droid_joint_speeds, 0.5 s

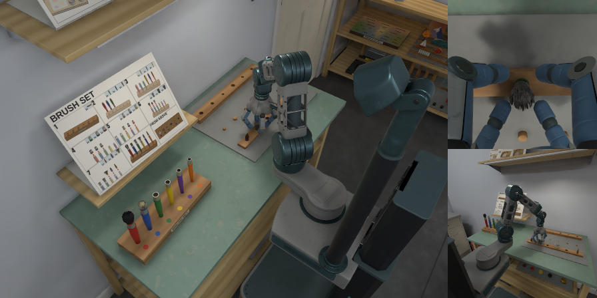R joints 10 29 13 125 0 42 -82, 468 -219 52, 0 0 -100, 71 70 0, 50, tips 0 -34 157, 35 0 157, 0 35 157, -35 0 157. Torso joints 594. Base. Camera -86 751 1184, 39 -52 -76, -80 -60 0

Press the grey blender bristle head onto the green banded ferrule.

[0.00, 0.00, 0.01, 0.01, 0.00, -0.02, 0.00, 0.79, 0.000, 0.022, 0.000, -0.021, 0.000, 0.000, 0.000, -0.023, 0.000, 0.023, 0.000, 0.000, 0.000, 0.000, 0.000, 0.000]
